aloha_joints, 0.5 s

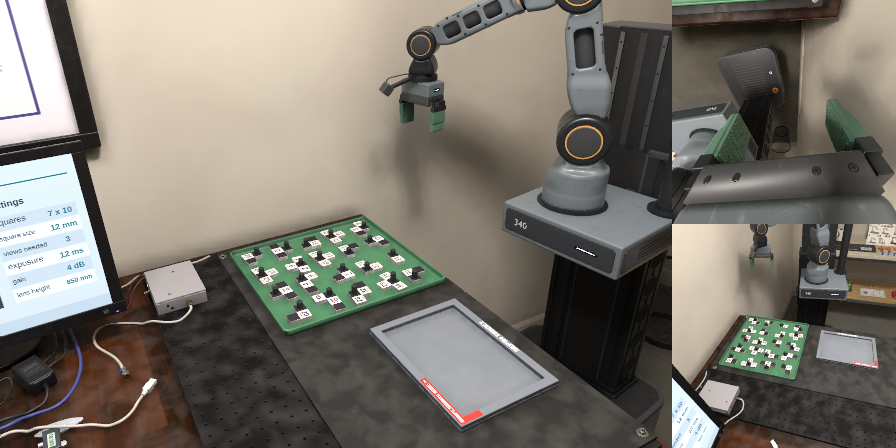R joints 56 3 113 0 64 -56, 268 -308 1047, 0 0 -100, 0 -100 0, 94. Torso joints 475. Base. Camera 1194 668 1441, -50 -74 -45, -82 57 -4
[0.974, 0.055, 1.971, 0.001, 1.114, -0.974, 1.00, 0.475, 0.000, 0.000, 0.000]

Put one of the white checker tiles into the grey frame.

[0.978, 0.054, 1.973, 0.001, 1.114, -0.978, 1.00, 0.475, 0.118, -0.006, -0.108]
